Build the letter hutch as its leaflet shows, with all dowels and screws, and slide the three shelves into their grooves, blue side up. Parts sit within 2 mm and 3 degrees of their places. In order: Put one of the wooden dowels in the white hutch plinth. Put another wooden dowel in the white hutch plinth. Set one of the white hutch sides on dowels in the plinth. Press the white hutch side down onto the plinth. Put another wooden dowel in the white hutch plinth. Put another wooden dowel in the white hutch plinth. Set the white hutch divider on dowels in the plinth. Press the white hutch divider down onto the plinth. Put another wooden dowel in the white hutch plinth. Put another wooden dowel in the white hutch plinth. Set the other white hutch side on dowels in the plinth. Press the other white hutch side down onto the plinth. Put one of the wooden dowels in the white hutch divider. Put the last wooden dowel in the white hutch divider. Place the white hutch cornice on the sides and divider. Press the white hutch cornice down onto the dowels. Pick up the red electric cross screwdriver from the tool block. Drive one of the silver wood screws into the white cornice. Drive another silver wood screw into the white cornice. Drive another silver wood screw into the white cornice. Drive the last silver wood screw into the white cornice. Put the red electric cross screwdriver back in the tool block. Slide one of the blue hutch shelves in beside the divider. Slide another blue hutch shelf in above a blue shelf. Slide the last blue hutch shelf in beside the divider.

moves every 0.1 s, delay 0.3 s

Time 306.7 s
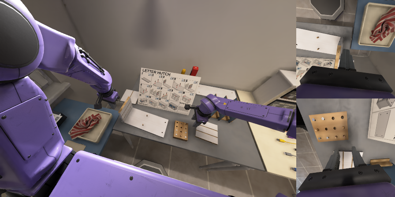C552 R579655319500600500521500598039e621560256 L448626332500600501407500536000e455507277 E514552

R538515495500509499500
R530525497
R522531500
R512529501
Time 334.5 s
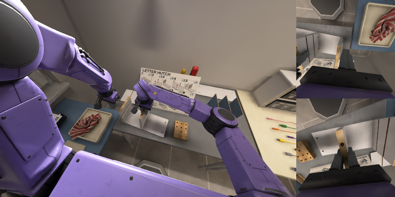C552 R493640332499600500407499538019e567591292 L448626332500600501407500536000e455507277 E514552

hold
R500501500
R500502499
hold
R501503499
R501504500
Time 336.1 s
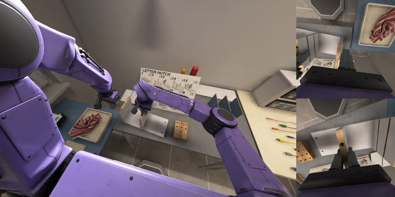C552 R493641332500600501407499537019e567591292 L448626332500600501407500536000e455507278 E514552

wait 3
R500501500
R501502500
hold
R501503500
hold
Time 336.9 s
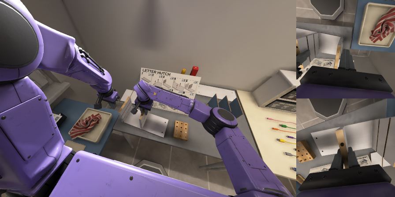C552 R493641332500600500407499537019e567591292 L448625332500600501407500536000e455507277 E514552

R500504500
R500505500
R500506500
hold
R500507500
hold
R500508500
R501508500
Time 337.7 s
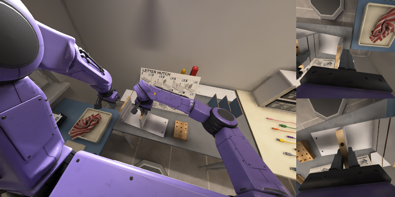C552 R493642332500600501407499537019e567591292 L448625333500600501407500536000e455507278 E514552

R501509500
R501510500
R500510500
R500511500
hold
R501512500
hold
R501513500
R501513500
R501514500
R501514500
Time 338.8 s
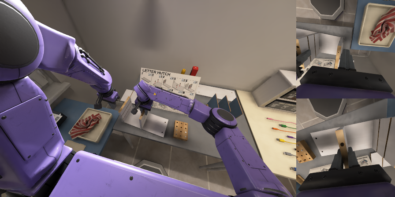C552 R493642332499600501407499537019e567591293 L448625333500600501407500536000e455507278 E514552

R501515500
R500500501
L500501502
hold
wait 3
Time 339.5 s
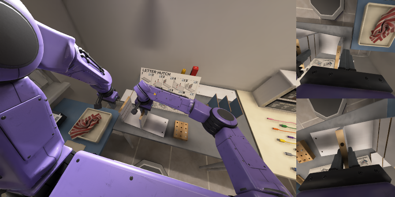C552 R493642332500600501407499537019e567591292 L448626332500600501407500536000e455507277 E514552

R501500500499500500515
R501500499499500500509
hold
hold
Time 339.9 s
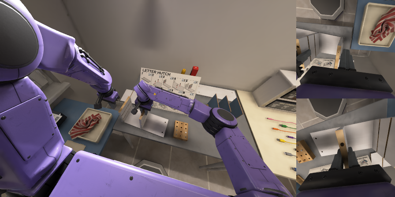C552 R493642332499600500407499537034e567591292 L448625332500600501407500536000e455507277 E514552

hold
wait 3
R500496500
R500490500
R500479501501500500500
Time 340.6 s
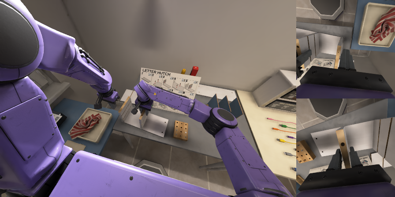C552 R493642332499600500407500537028e567591292 L448626332500600501407500536000e455507277 E514552

R500472501501501500503
R500472502500504501500
R500478502499509503494
R501487503498514505500
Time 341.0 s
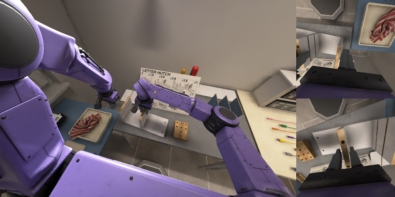C552 R493637332499600501407499537029e567589292 L448626332500600501407500536000e455507277 E514552

R503493504498517505496
R504496505497518506500
R504497505497519506500e506514496
R504497505497519506500
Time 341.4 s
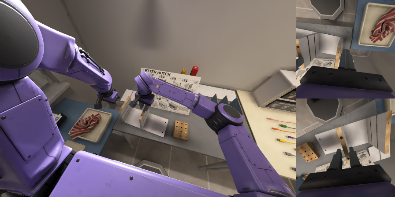C552 R493630333494600499414496551022e569586293 L448626332500600501407500536000e455507277 E514552

R503498505497519506496
R503498505497519506500
R503497505498519506500
R503497505498519506500
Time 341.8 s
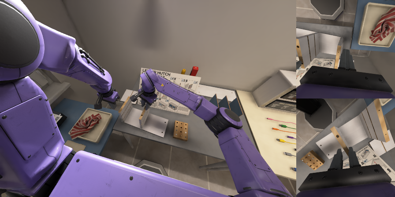C552 R495629335487599498428492569018e571590292 L448626332500600501407500536000e455507278 E514552

R503496506498519506495
R504497506497519506500
R504496506497518506500
R504497506497518506500
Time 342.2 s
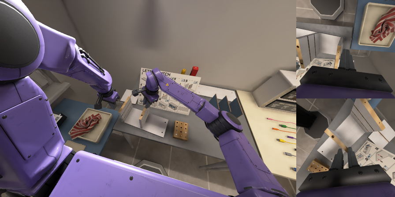C552 R496628337478598499450490586013e574595290 L448626332500600501407500536000e455507278 E514552

R504497506497519506496
R503497506497519506500e503516493
R503497506498519507500
R503497505498519506500
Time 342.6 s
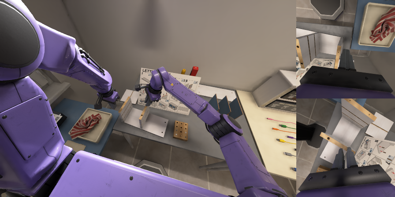C552 R497626339471596501473490596008e576599288 L448626332500600501407500536000e455507278 E514552

R504496506498519506500
R504496506497519506500
R504497507497519506503
R504497506497519506503
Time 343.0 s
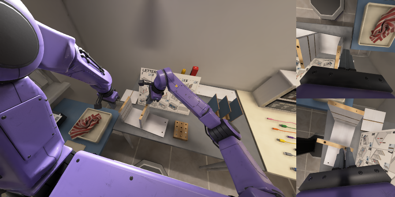C552 R499625342464593507498492600008e577604285 L448626332500600501407500536000e455507277 E514552

R503496506498518506489
R502498506498518506500
R499502507498516505500
R492511507498511503500
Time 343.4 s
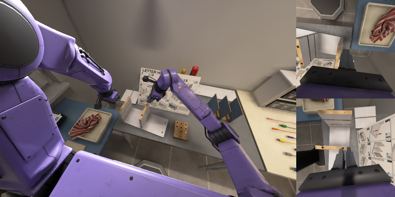C552 R500623344459590513523497597009e577608283 L448626332500600501407500536000e455507277 E514552

R486518506e485512497
R487519504
R491515502
R497508500
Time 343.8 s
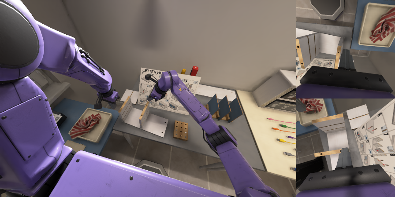C552 R499625346457589517538500593000e576611282 L448626332500600501407500536000e455507278 E514552

hold
hold
hold
hold
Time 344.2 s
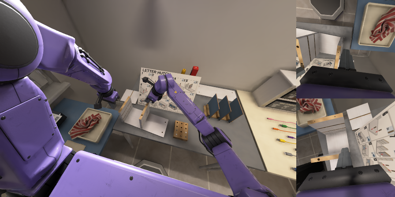C552 R496630347457589517538500593000e572614281 L448625332500600501407500536000e455507277 E514552

L504500498
L511501496
L522501492
L531501489500501500500
L538501488
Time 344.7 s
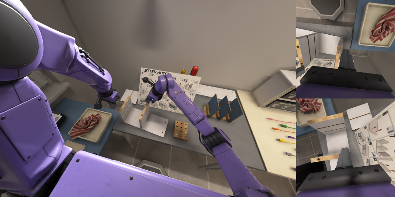C552 R496630347457589517538500593000e573614281 L449625332500600501407500536000e456507277 E514552

L542501487e509499492
L543501487499501499500e502498495
L543501486e498498497
L542503486e498500499
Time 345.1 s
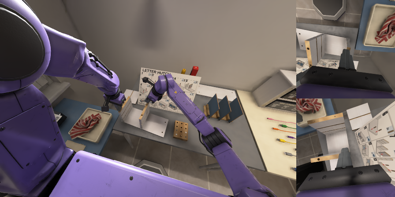C552 R496630347457589517538500593000e572614281 L460626328500600501407499536000e461507273 E514552

L542504486e500501503
L540507488e501503509
L535510491e502504513
L524512495e501506515
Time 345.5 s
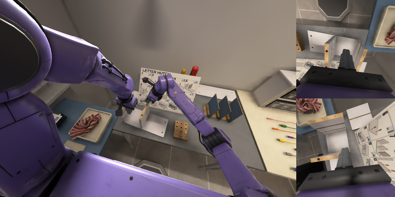C552 R496630347457589517538500593000e572614281 L476627323500600500407500537000e462507272 E514552

L512510498e500505513
L504506499e499503508
hold
hold
